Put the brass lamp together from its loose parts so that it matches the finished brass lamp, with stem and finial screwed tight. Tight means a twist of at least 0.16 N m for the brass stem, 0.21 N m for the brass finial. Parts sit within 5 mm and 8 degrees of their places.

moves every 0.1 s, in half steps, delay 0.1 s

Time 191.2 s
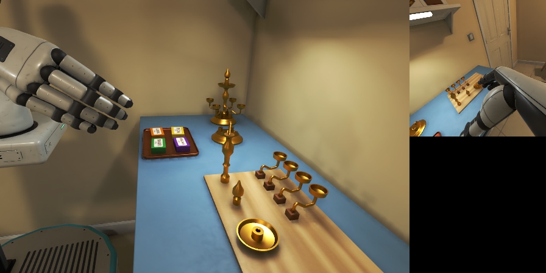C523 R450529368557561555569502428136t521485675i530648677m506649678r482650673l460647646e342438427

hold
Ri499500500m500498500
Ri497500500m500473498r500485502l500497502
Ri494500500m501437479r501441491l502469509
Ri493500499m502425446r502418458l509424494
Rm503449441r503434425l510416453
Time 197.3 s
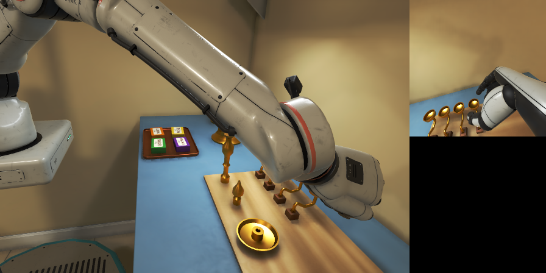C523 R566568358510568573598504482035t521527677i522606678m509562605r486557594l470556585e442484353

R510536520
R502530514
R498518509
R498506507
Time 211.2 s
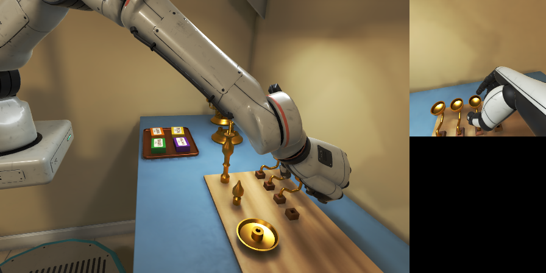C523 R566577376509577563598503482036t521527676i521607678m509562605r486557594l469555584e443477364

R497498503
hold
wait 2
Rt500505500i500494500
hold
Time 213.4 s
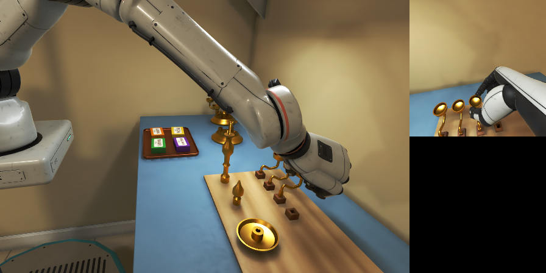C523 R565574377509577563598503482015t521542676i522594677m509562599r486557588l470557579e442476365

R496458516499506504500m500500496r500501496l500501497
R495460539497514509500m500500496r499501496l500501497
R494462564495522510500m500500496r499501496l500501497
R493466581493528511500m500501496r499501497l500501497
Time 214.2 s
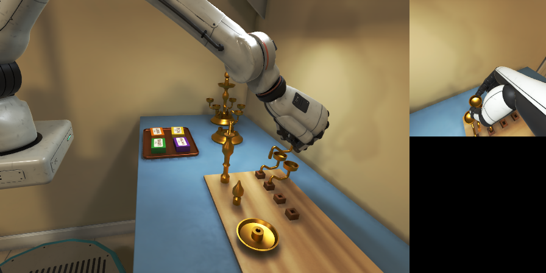C523 R564559400518581557589512456016t521542676i521594677m509564589r486560580l469560572e431460380

R491484574498514501500
R488488566498512501500
R487488560498510501500
R487492556501510502500
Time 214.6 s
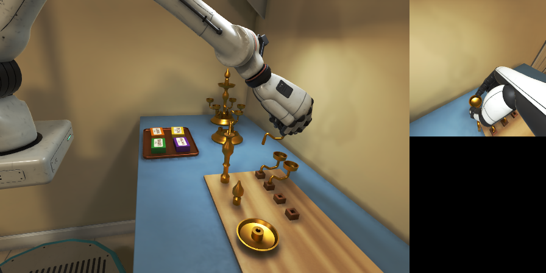C523 R562557417523582553583511446016t521542676i521594677m509564589r486560580l469560572e426455390

R487494554502510501500
R484492553500508500500
R482492553500508500500
R479494556502510499500
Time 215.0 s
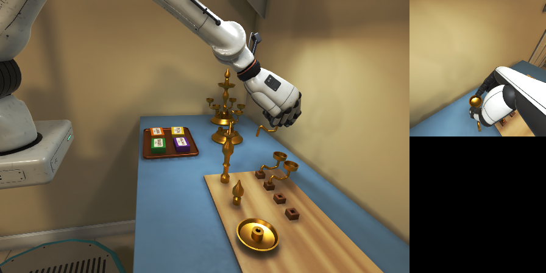C523 R560555429527581552579512440016t521542676i521594677m509564589r486560580l469560572e424454396

R476498559502510499500
R473500558499510498500
R470504559499512496500
R469508564499514496500
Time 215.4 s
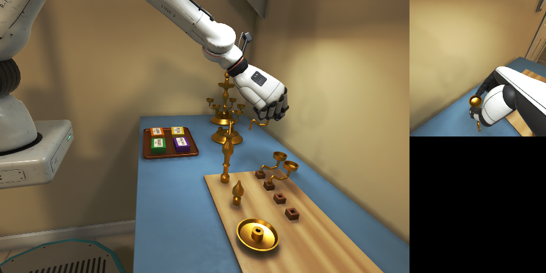C523 R555556442532581549574511434016t521542676i521594677m509564589r486560580l469560572e421452402

R465510573498516494500
R461516578498522492500
R459518581497524488500
R464514575498524486500
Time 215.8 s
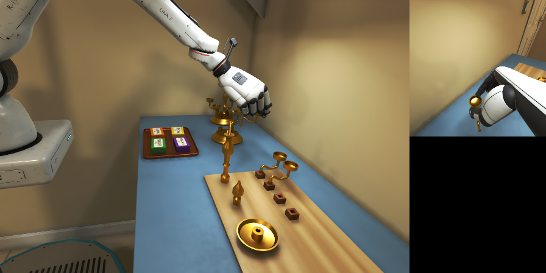C523 R549559456542580543565506424016t521542676i521594677m509564589r486560580l469560572e419453409

R473516556498518486500
R484526530500510492500
R493526511
R496514501502500499500
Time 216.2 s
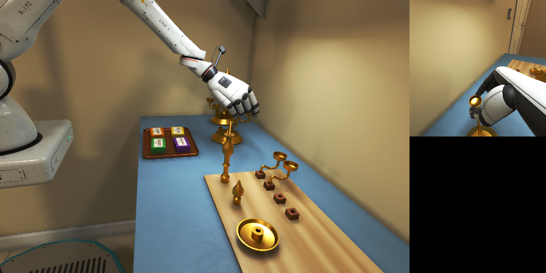C523 R545563466553577536556500417016t521542676i521594677m509564589r486560580l469560572e419457419

R498500499
hold
hold
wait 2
R501498496
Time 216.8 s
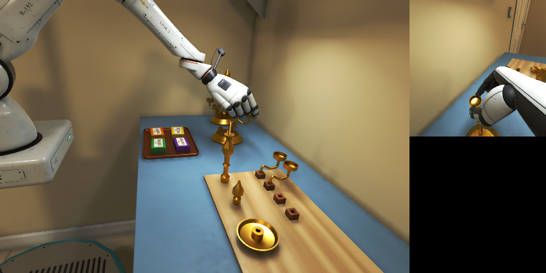C523 R545564467553576537556500417016t521542676i521594677m509564589r486560580l469560572e420458420

R500498494
hold
hold
hold
R498500499498500499500
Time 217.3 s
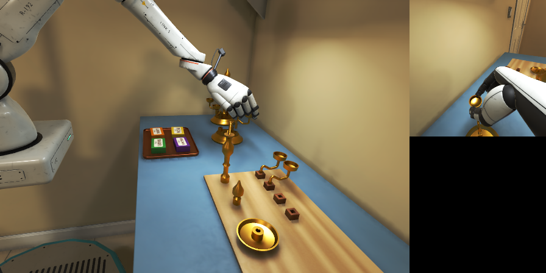C523 R545564466553576537556500417016t521542676i521594677m509564589r486560580l469560572e420458419

R498504501494502495500
R497508503496504493500
R499510502
R500508500
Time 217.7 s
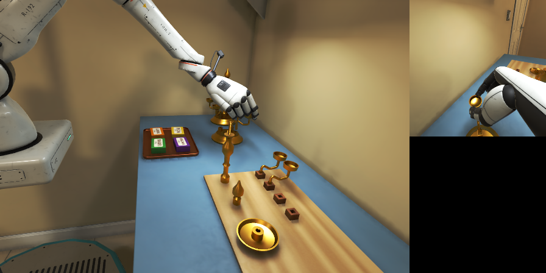C523 R545566467556576534555496417016t521542676i521594677m509564589r486560580l469560572e421459422

R499508498500500500500
R499510498
R499508498
R499508498
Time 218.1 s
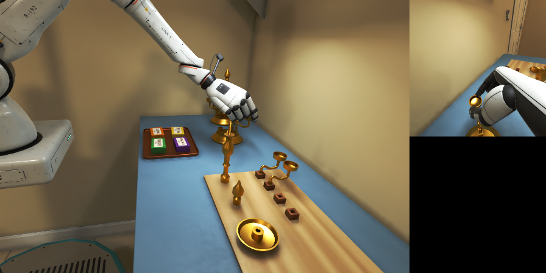C523 R546568467556576533555496417016t521542676i521594677m509564589r486560580l469560572e421460422

R499508496
R499510496
R497510497
R497510497
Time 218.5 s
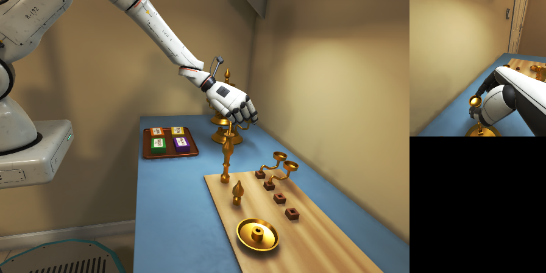C523 R546571467556576533555496417016t521542676i521594677m509564589r486560580l469560572e422461423

R497508497
R498506499
R498504499
Rt501518495i504479494r500501499
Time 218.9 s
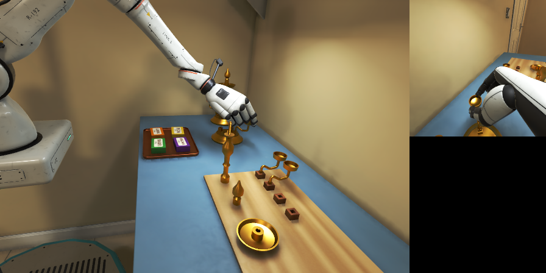C523 R546572467557575533555496416016t522543676i521595678m509564589r486560580l469560572e423462423

hold
hold
R499498498
hold
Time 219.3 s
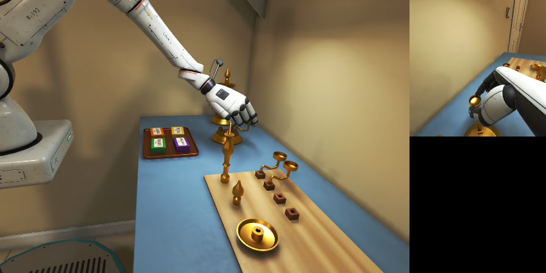C523 R546573467556575533555496417016t523542676i523595678m509564589r486561579l469560572e423462423

hold
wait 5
Rt499514497i501484496
Rt500505499i501494499
Rt500499500i500501500
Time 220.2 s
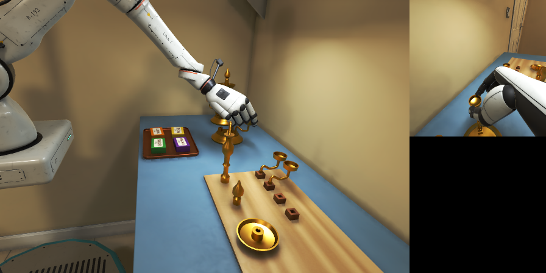C523 R546573467556576533555496417016t523542676i522595678m509564589r486561579l469560572e423462423

Rt500499500
Rt500498500i500501500
Rt500498500i500501500
Rt500493500i501505500m500499502r500499502l500499502
Rt499489501i500511500m500499508l499500504
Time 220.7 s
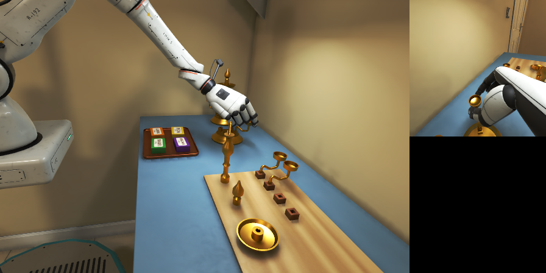C523 R546573467556576533555496417020t523540676i522598678m509564589r486561579l469560572e423462423

Rt499490501i499508500m500497510r500497508l500498505
Rt499494500i499503500m500499510r500498505l502497508
Ri499499500m500500507r500496506l502497505
Rm500501505r500498505l501498504
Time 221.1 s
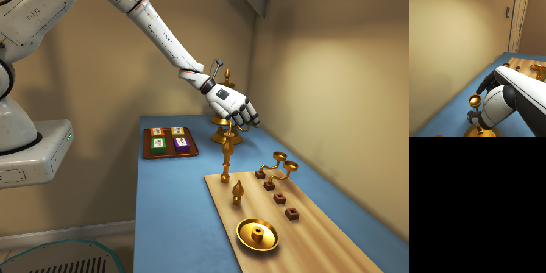C523 R546573467556576533555496417035t522528677i522607678m509561601r486558587l469557580e423462423

R497494497l500500503
R492476494r500500503l500500503
R488460489499500502500r500501502
R493456477495496506500r500501502
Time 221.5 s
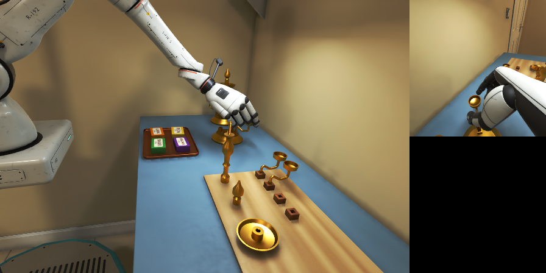C523 R545570466556576533555496417035t522528676i521606678m509562605r486556592l469556584e421459422

R501464462491490511500m500500501
R513468444489482518500
R521468431485476521500
R528474419483474520500t500499500
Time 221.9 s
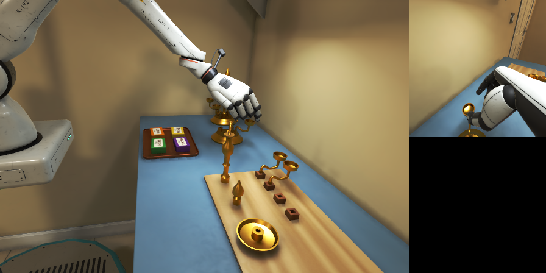C523 R545563457545583532563496422035t522528676i521606678m509562605r486557593l469556585e418454413

R531482414483476520500
R531488414484478517500
R531490416483476513500
R530492418483476513500
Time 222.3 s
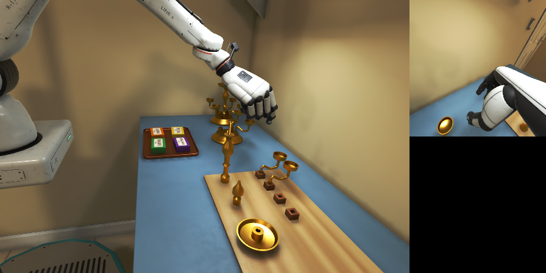C523 R550560440529591529575497434036t522527676i521606678m509562606r486557593l469556585e420453406

R529492422484478511500
R529492422484478511500
R527494421483478511500
R525494417482476510500
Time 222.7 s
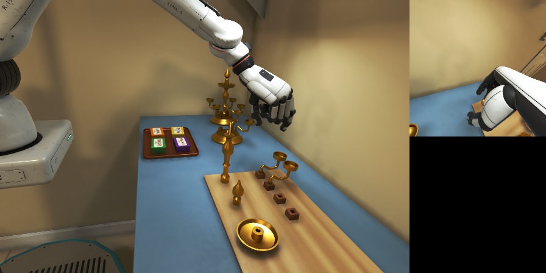C523 R556559420513597520587498450036t522527676i521606678m509562606r486557593l469556585e426455398

R525494415482474510500
R525496417480472510500
R524500428480472510500
R520502440484474509500
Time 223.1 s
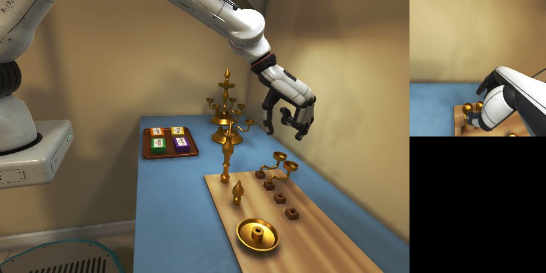C523 R560559403503599510594500467036t522527676i521606678m509562606r486557593l469556585e430458393

R515506452487478506500
R507518469492486502500
R500530485496494501500
R499522496
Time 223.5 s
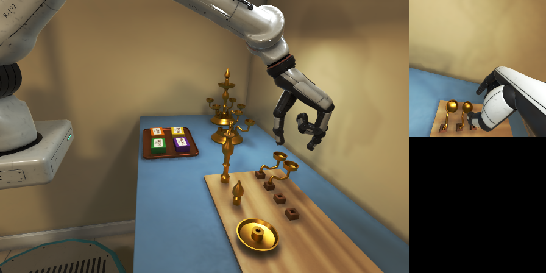C523 R563563391496600500598504483036t522527676i521606678m509562606r486557593l469556585e436464389

hold
hold
hold
hold
hold
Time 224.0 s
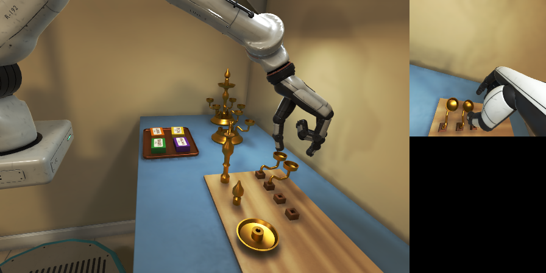C523 R564564391496600500598503483036t522527676i521606678m509562606r486557593l469556585e436464389

R496498501
hold
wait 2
R498516501500498500500
R496534501
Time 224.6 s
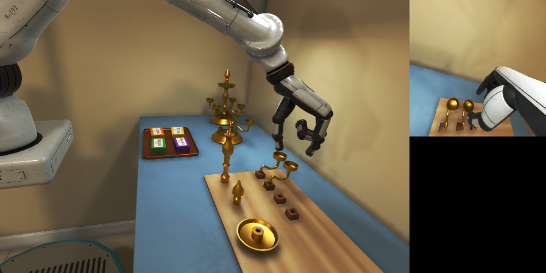C523 R563565391497600500598503483036t522527676i521606678m509562606r486557593l469556585e436464389

R496546501500498500500
R498542501
R498536499
R497524497
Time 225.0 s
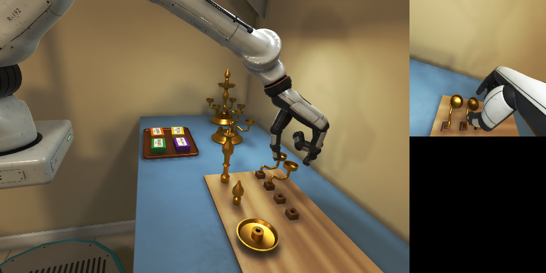C523 R563573392496600499599504484036t522527676i521606678m509562606r486557593l469556585e438467389

R498510499
hold
hold
hold
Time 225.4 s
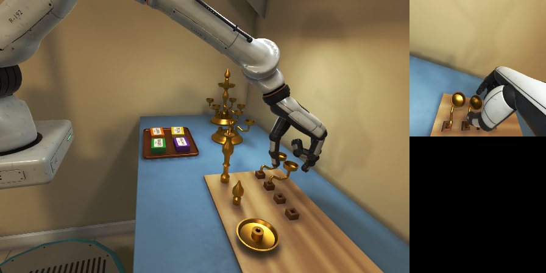C523 R563577391496600499599503484036t522527676i521606678m509562606r486557593l469556585e439468389

Rt500505500i500494500
hold
Ri500494500
Rt500503500i500494500
Rt500503500i500494500
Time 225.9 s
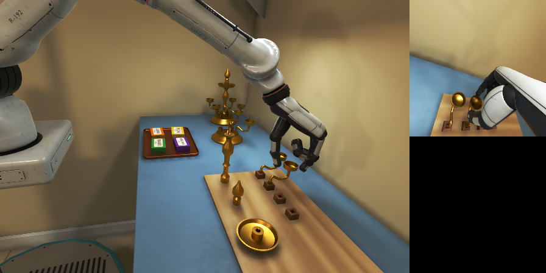C523 R563577391496600499599503484029t522531676i521600678m509562606r486557593l469556585e439468389

Rt500503500i500494499
Rt500503500i500494499
Rt500504500i500495500
Ri500501500
